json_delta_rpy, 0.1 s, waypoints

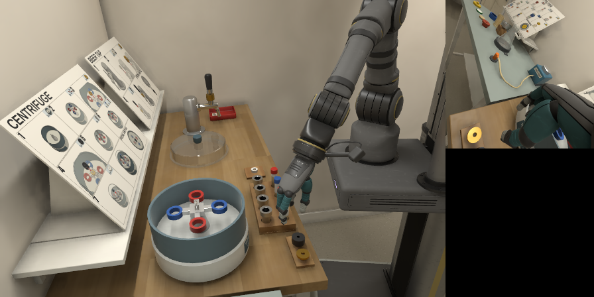R 310 391 133, 0 0 -100, 71 71 0, 26, tips 13 12 105, 13 66 106, 5 36 62. Base. Camera 339 905 563, 17 -87 -47, -99 -15 -9

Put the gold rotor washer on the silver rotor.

{"arm": {"position": {"x": -2.4, "y": -0.2, "z": -6.6}, "grip": 0.34, "thumb": {"thumb_x": -0.1, "thumb_y": 0.3, "thumb_z": 0.0}, "index": {"index_x": 0.0, "index_y": -0.2, "index_z": 0.0}, "middle": {"middle_x": 0.0, "middle_y": 0.0, "middle_z": -1.5}}, "base": {"forward": 0.0, "left": 0.5, "turn_left": 0.0}}
